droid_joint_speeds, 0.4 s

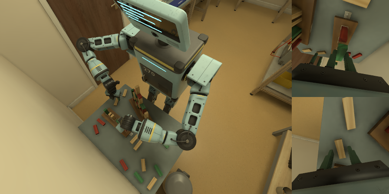R joints 98 52 -123 126 -114 63 52, 309 -236 44, 0 0 -100, -49 87 0, 44. L joints 74 25 -76 98 -103 70 159, 435 -10 135, 0 -46 -89, 100 1 0, 24. Torso joints 507. Base. Camera 534 324 1009, -36 -34 -87, -65 76 -3

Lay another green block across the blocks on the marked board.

[0.00, 0.00, 0.00, 0.00, 0.00, 0.00, 0.00, 0.60, -0.07, -0.01, -0.03, -0.05, -0.05, -0.06, -0.05, 0.86, 0.000, 0.000, 0.000, 0.000]
